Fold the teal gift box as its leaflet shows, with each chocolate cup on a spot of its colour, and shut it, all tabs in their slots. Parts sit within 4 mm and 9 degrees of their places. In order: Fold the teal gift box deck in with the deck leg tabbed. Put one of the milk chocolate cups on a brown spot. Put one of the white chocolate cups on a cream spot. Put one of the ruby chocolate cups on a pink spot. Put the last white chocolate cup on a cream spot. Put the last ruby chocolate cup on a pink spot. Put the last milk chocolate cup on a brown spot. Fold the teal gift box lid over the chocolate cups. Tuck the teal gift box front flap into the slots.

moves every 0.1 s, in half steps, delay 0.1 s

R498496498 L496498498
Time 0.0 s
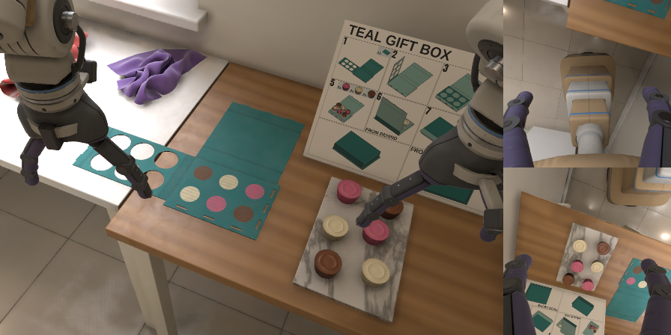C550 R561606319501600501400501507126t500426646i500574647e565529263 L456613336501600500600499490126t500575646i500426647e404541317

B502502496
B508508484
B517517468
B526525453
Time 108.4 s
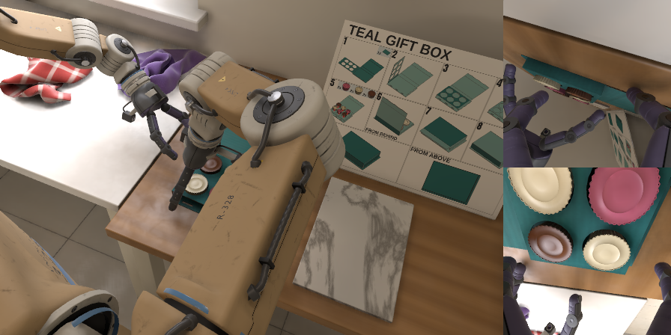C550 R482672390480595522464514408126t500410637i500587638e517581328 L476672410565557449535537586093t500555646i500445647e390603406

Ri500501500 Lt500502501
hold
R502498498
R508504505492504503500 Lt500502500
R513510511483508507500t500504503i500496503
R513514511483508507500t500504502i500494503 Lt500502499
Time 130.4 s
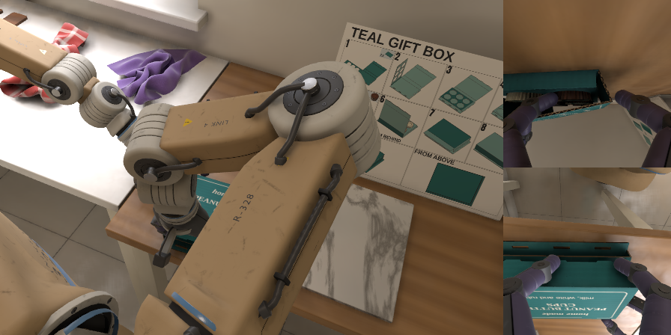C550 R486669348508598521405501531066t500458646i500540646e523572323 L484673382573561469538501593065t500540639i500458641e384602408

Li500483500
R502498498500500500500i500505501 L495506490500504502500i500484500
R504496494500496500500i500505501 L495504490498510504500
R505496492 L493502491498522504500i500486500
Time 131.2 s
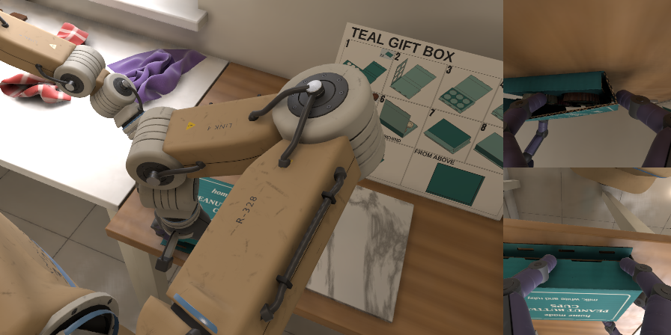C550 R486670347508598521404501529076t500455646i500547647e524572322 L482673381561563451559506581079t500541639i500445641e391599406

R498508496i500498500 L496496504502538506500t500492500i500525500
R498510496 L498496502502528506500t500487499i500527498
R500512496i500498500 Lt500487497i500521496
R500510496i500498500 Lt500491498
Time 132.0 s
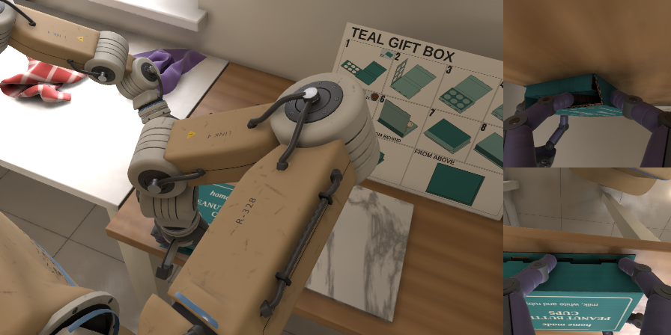C550 R486674346507598521404501529073t500455646i500545647e524576324 L482673382546565439575508566051t500537639i500470640e400598402

Lt500505500i500495500
Lt500499500i500501500
Lt500497500i500502500
hold
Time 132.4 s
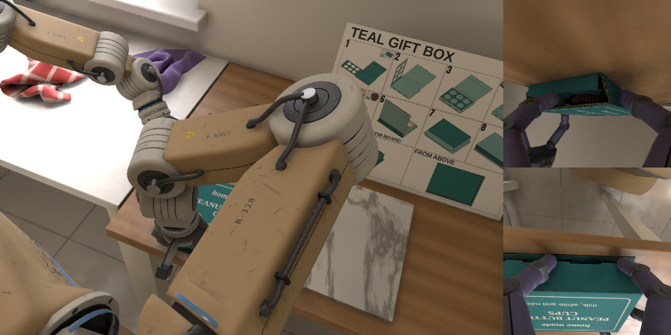C550 R486674346508598521404501529072t500455646i500544647e524576324 L482673382546565439575508566065t500541640i500460640e400598402

R498498500 Lt500498500i500501500
Rt500499500 L496498498t500498500
hold
Lt500498500
hold
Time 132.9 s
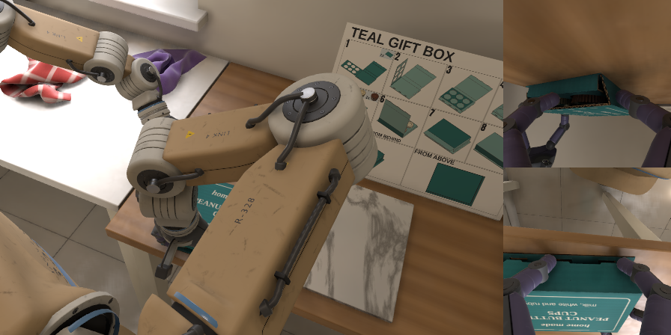C550 R486674346508598521404501529072t500455646i500544647e524576324 L481673382546565440575508566063t500541640i500460640e400598403

L500496498496500502500
L502490500481500509500t500497500
L502486500467496515500t500497499
Ri500501500 L504486498461484517500
L504488494463472513500
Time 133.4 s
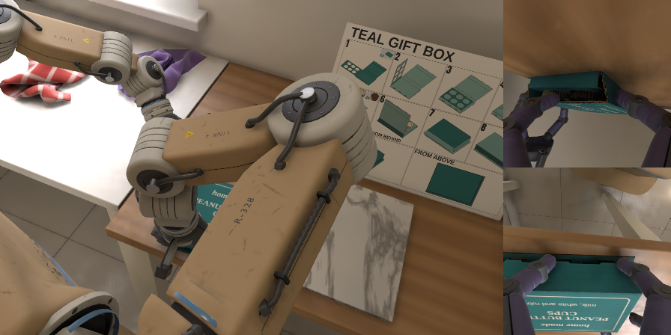C550 R486674346508598521404501529072t500454646i500544647e524576324 L482672383543558431572524565062t500539639i500461640e404603400

Rt500501500 L505490488477462508500
L507492487494456504500t500499500
R500496500 L507494485506458500500e428502526
R502498502 L505494484512464499500e448496520
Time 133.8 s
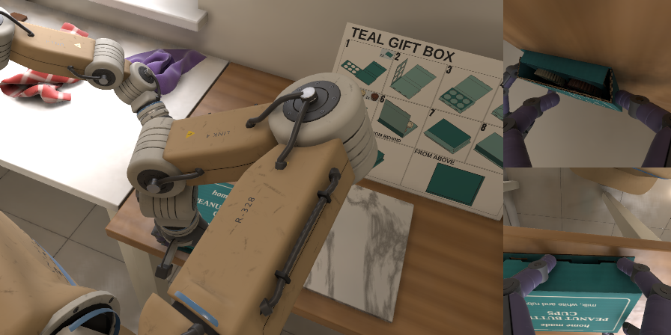C550 R486674346508598521404501529072t500455646i500544646e524576324 L484671381559552438551537578062t500540639i500461640e391606405

R504498504 L503496486516478499500e471492512
R502500502 L501498490516490497500t500498500
R502500504 L499500492512498497500
R502500504 L497500492
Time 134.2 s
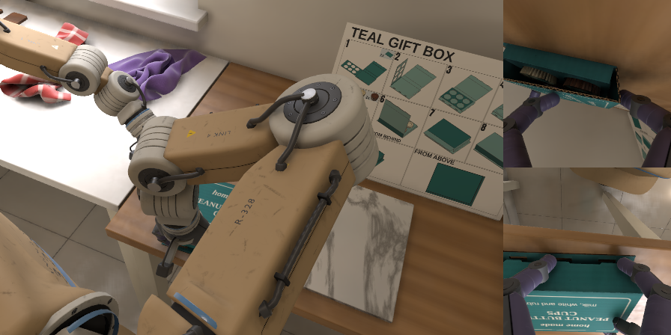C550 R486674347508598520404501529072t500455646i500544646e524576324 L484671380567557452539528588064t500542640i500461640e386605407

Lt500495500
Ri500501501
hold
hold
R502500504 L497500492506502498500t500494500
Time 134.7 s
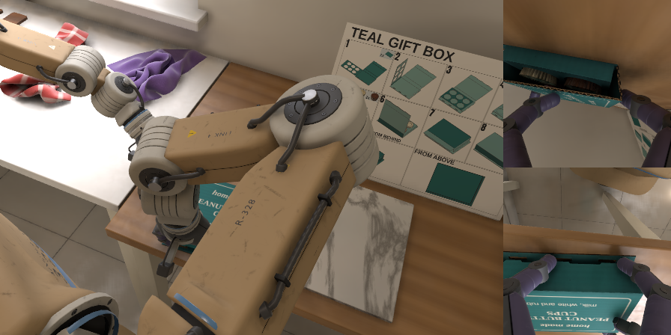C550 R486674347507598520404501529072t500455646i500544647e524576323 L484671380567557453539527588064t500542640i500461640e386605407

R502500506502500498500i500501500 L497500490508502499500
R503500508 L497500490510502499500i500499501
R503500508 L497502490510502499500
R503500508 L497504488508502499500t500493499
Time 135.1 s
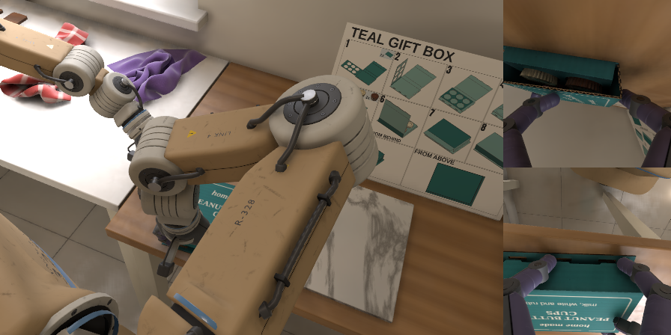C550 R487675347508598520404502529072t500455646i500544647e524576324 L484670379568558455539523589065t500543641i500461639e385604407

R501500508 L497504488506502498500
L499504490506502498500i500500502
hold
Ri500502500 Lt500493499
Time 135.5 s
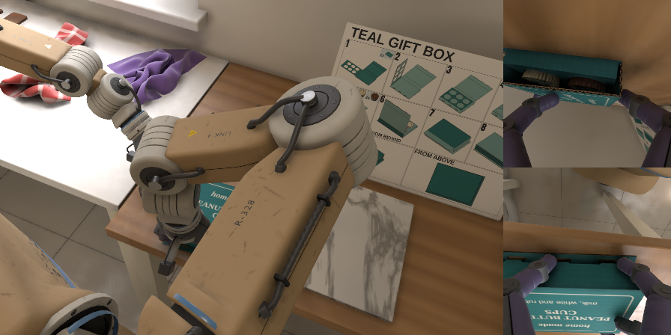C550 R487675348508598520404502529072t500455646i500544647e524577324 L484670379568558456539521590066t500542641i500460640e385604407

L499506492
Li500501501
R502498504502500500500
R504498504 L499508490506500498500t500493499
L499510488508500499500
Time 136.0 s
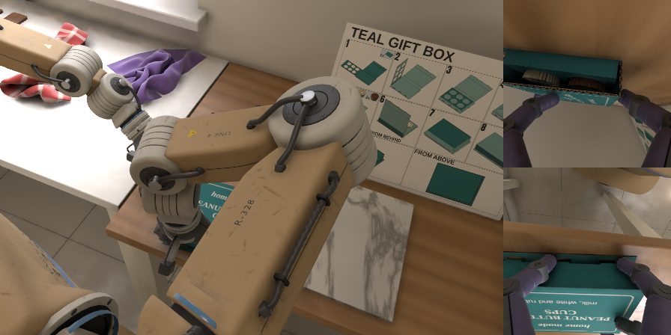C550 R487675348508598520404502528072t500455646i500544647e524577324 L484670379569558456540521590065t500542641i500460640e385604407

Ri500502500 L497512488508502499500
R502496504 L497512490508502501500
R502496504502500500500 L497514490508502501500i500502502
Rt500500499
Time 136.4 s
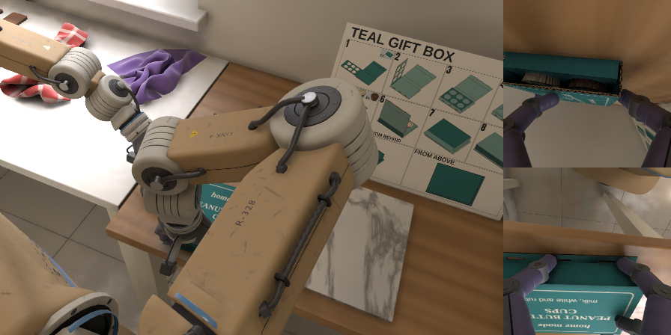C550 R487675348508598520404502528073t500455646i500545647e524577324 L484670378569559458539517590065t500542641i500460640e385604407

R502498506 L497516490506502500500
hold
Lt500493500
Ri500502500
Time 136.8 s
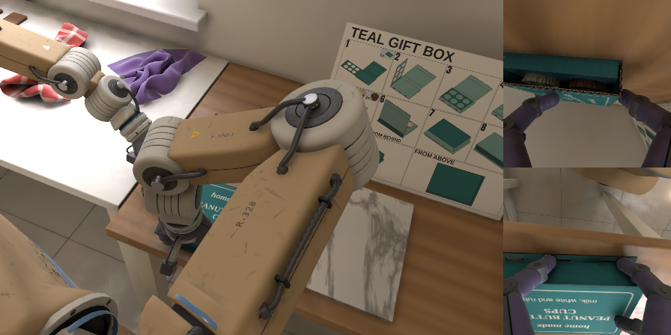C550 R487676348507598520404501528073t500455645i500544647e525577323 L484670378569559458540517590065t500542641i500460640e385604407

Rt500500501 Li500503502
R502496504
Lt500492499
hold
R504498504 L497516490508502501500
hold
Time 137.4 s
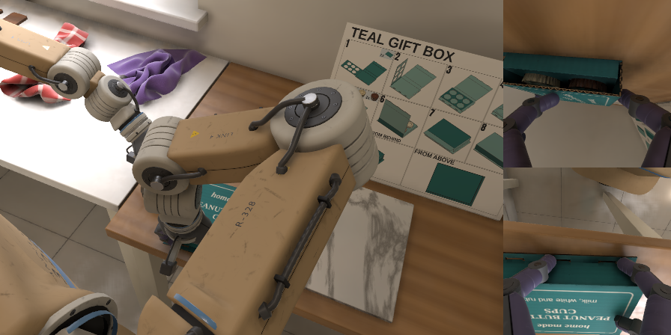C550 R487676348508598520404502528073t500455646i500544647e525577324 L484670378569559459539517590065t500542641i500460640e385604407

R504498502 L497516490506502500500
R502500502i500502500
hold
R502500500
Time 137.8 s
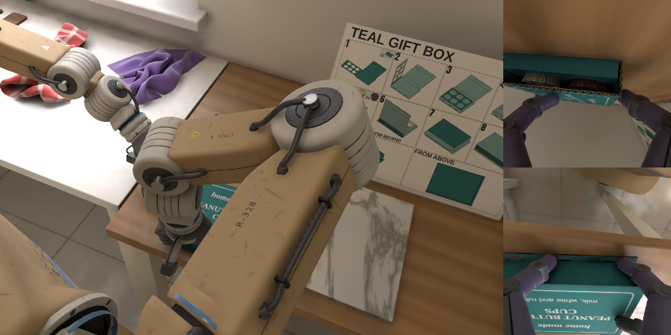C550 R487676348507598521404501528073t500455646i500545646e525577323 L484670378570559459539517590065t500542641i500460640e385604407

hold
R500500498 Li500504502
Lt500493499
hold
R502500500500498500500
hold
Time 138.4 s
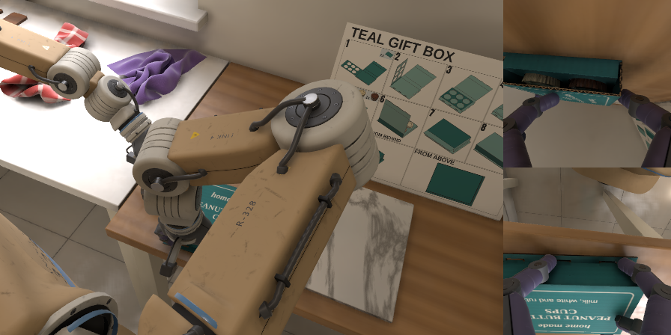C550 R487676348507598521404501528073t500455646i500545646e525577323 L484670378570559459540517590065t500542641i500460640e385604407

Ri500501501 Li500504501
R500498498
L499516492
L498516494
R500500496 L498516496
L498516496
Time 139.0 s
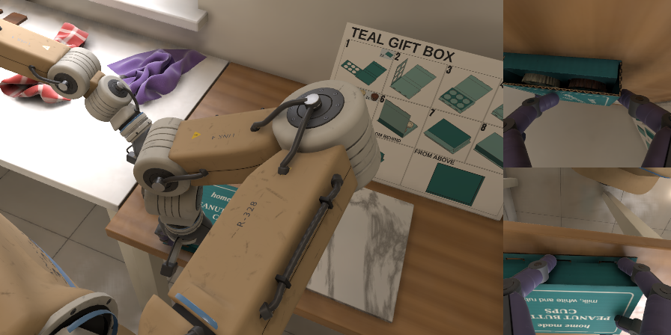C550 R487676348507598521404501528073t500455646i500545647e525577323 L484670379570559458540517590066t500542641i500460640e385604407

L498516496i500505501
R500498496 L498516496i500506501
L498516496
L498516498i500507501
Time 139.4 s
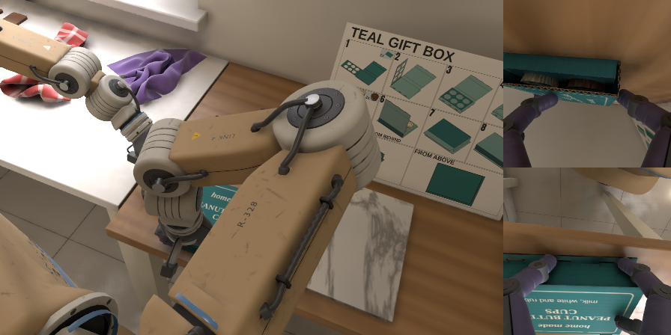C550 R487676348507598521404501528074t500455646i500546647e525577323 L484670379569559458540517590066t500541641i500458640e385604407

Ri500499500 Lt500496500i500508502
Li500509501
Ri500499499 Li500510501
Lt500497500
L498514496i500511501
L500512498502500502500t500498499
R500496496 L500508500496500504500i500511500
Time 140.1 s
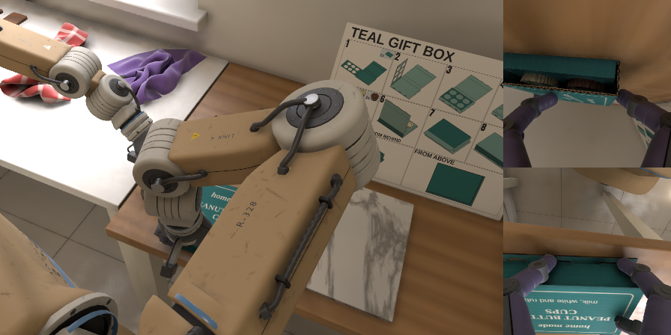C550 R487676348507598521404501528073t500455646i500544646e525577323 L484670379569559458540517590065t500541641i500459640e385604407

L504504502490500505500i500512500
R498498496 L504498502488500505500t500499500
R498498496 L504494502490500503500i500507499
L500494502494500502500t500501500i500500499
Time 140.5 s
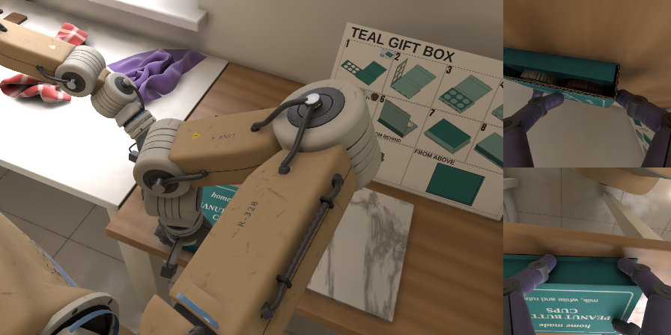C550 R487676347507598521404501528073t500455646i500545646e525577323 L485670380567557453539527588054t500540640i500469641e386605407

L500496500i500493500
Lt500500499i500492500
hold
L498496498500500500500
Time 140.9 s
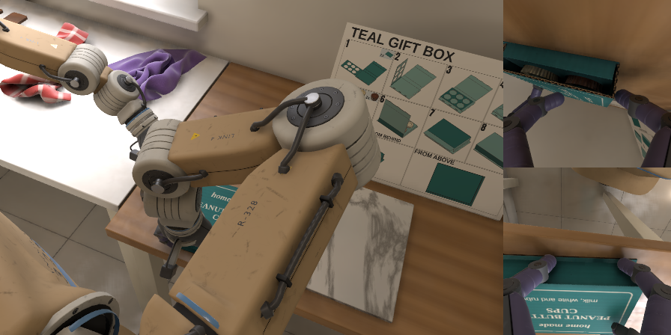C550 R487675347507598521404501528073t500455646i500545646e525577323 L485670380567556452539529587060t500540640i500464640e387605407

R498498494 L498496500t500503503i500495504
R495494482e496490500 L491494509t500503504
R490486471 L480490520t500505505i500494505
R488462469 L462476523t500504504i500496503
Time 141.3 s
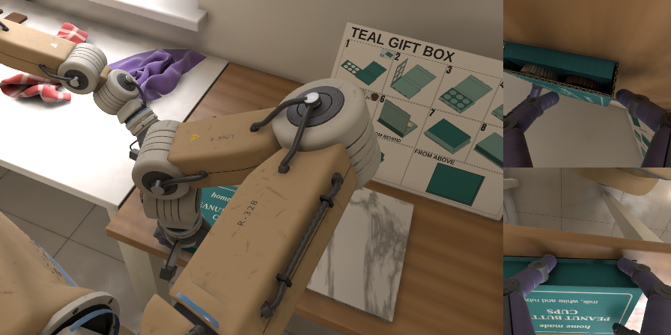C550 R487675345507598521404501528073t500455646i500545646e524575323 L484669381567556452539529587068t500543643i500458644e385604407

R492438475 L446462520t500504502i500496502
R495424482 L440454517t500508501i500492501
R497422486 L441454515
R497432490 L451460514
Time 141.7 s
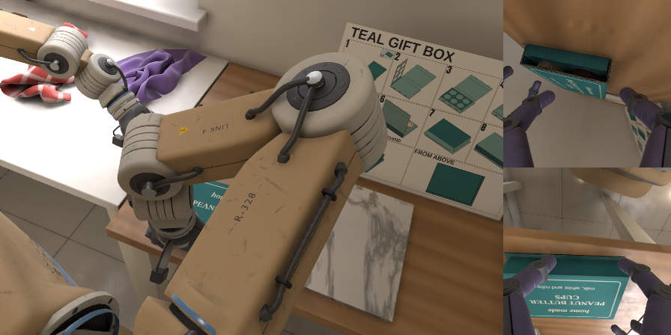C550 R485663341507597521404501528073t500455646i500545646e524564319 L473662386567556452539529588083t500550646i500451647e373599410

R499448492 L463470511e470478504
R498472494 L479484506e486486501
R500488496 Le498494500
R500498498
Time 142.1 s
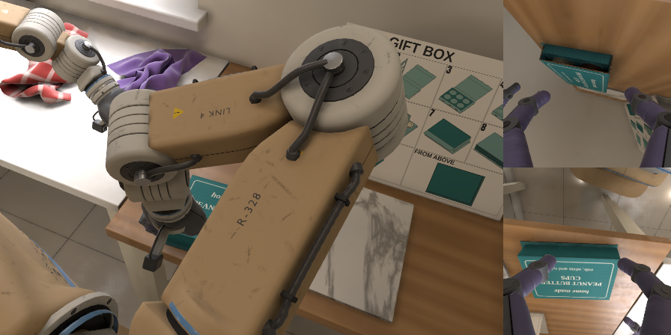C550 R485654339507597521404501528073t500455646i500545646e524558316 L467657388567556452539529588089t500553646i500448647e368595410

L500498496
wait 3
L500496496
hold
hold
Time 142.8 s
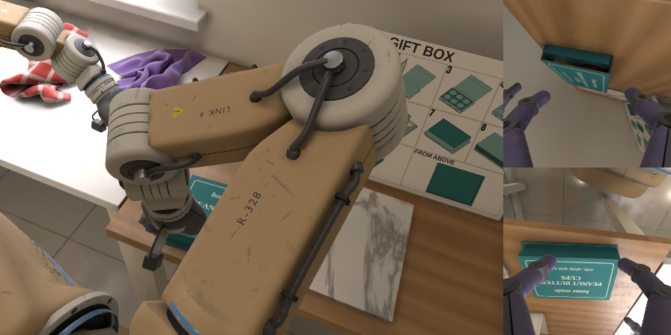C550 R485654340507598521404501528073t500455646i500545646e524558316 L467657388567556452539529587089t500553646i500448647e368595410

hold
R508516499
R518538499
R530560500
R536572501
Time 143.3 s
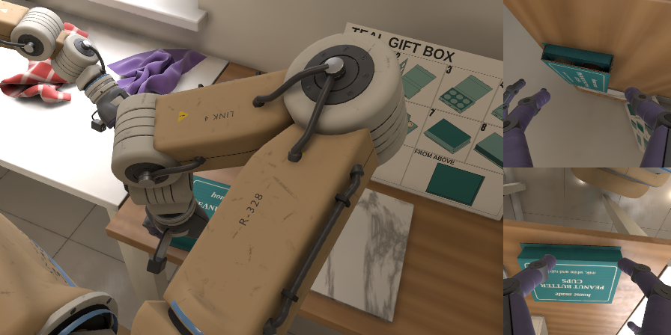C550 R487659340507598521404501528073t500455646i500545646e527565317 L467657388567556452539529587089t500553646i500448647e368595410

R534570507e528560504
R527560514
R518536524
R514516529
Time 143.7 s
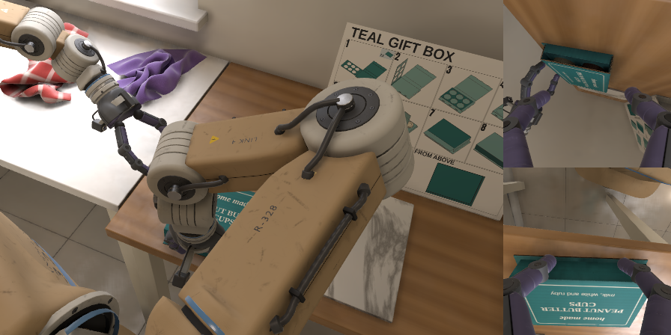C550 R494673343507598520404502528073t500455646i500545646e531575318 L467657388567556452539529587089t500553646i500448647e368595410

R513500537
R515496541
R514494545
R514496547i500500501
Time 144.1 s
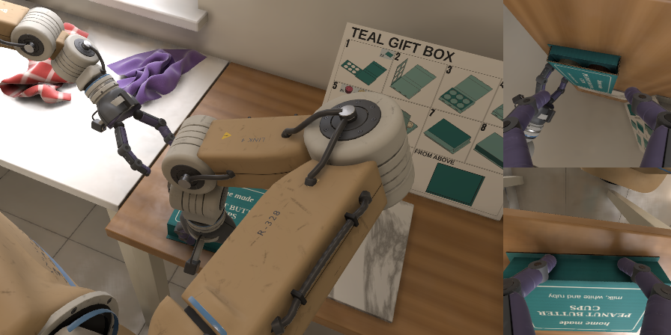C550 R497674351507598520404502528073t500455646i500545646e532577318 L467657388567556452539529587089t500553646i500448647e368595410

R514496545
R513496541
R505488516
R497476490
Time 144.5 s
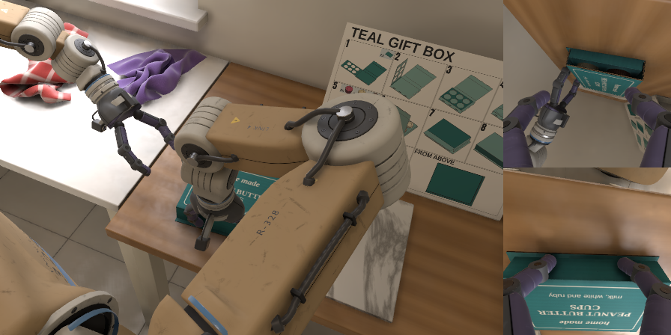C550 R499674360507598520404501528073t500455646i500545647e531577319 L467657388567556452539529587089t500553646i500448647e368595410

R492456477e499464490
R492440479
R491430483
R495432488
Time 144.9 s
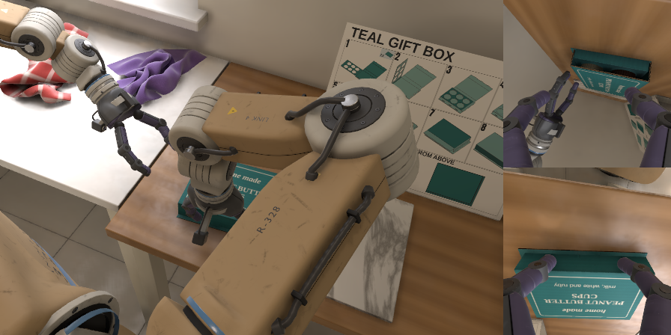C550 R498664357507597521404501528073t500455646i500545647e531568316 L467657388567556451539529587089t500553646i500448647e368595410

R495442490
R497454492
R498474494
hold
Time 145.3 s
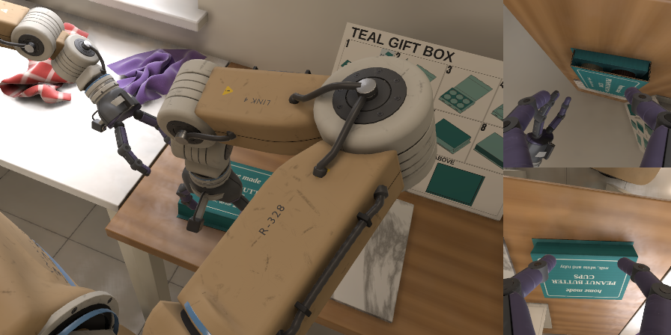C550 R497654355507597521404501528073t500455646i500545647e531562313 L467657388567556451539529587089t500553646i500448647e368595410

hold
hold
hold
hold
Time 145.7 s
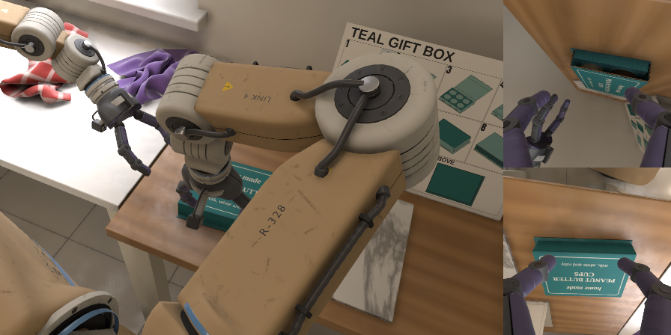C550 R497653355507598521404501528073t500455646i500545647e531562313 L467658388567556451539529587089t500553646i500448647e368595410

hold
hold
hold
hold
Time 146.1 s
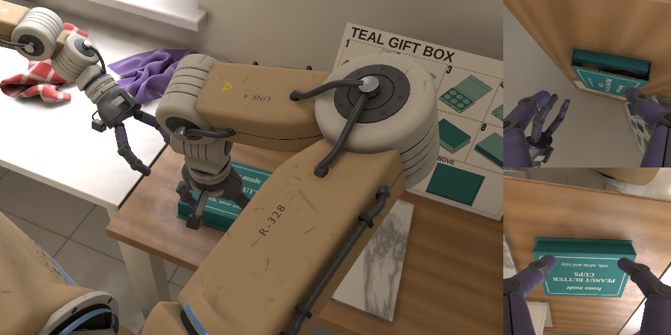C550 R497654355507598521404501528073t500455646i500545647e531562313 L467657388567556452539529587089t500553646i500448647e368595410

done
